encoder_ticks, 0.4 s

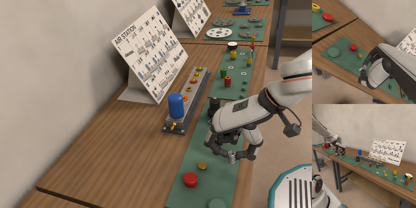R joints -46 -9 120 -50 55 50, 457 294 38, 0 0 -100, 100 1 0, 6, tips 24 46 154, 26 83 157, 9 64 89, -14 61 80, -31 59 72. Torso joints 249. Base. Camera 396 801 598, 38 -72 -58, -92 -37 -13
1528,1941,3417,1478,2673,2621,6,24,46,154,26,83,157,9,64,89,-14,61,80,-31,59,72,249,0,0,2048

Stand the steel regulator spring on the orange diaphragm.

1531,1936,3408,1482,2685,2604,0,25,54,151,27,74,153,9,64,89,-14,62,79,-30,59,72,249,0,0,2048
